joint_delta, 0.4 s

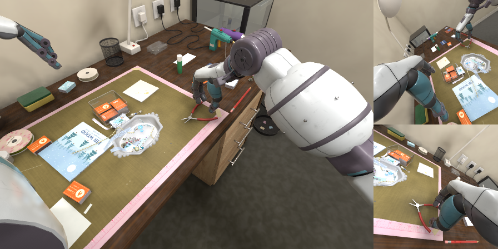R joints 99 6 -66 96 60 -73 5, 658 292 46, 0 1 -100, 28 96 0, 38, tips 21 29 153, 30 87 155, 6 87 155. L joints -8 47 89 133 89 -98 0, 317 602 209, 0 0 -100, -100 0 0, 119, tips 21 14 152, 30 -130 154, 6 -130 154. Torso joints 280. Camera 240 48 475, 53 41 -74, 61 -79 0

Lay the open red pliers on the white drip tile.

R506498505502504492503499t500500500i500500500m500500500
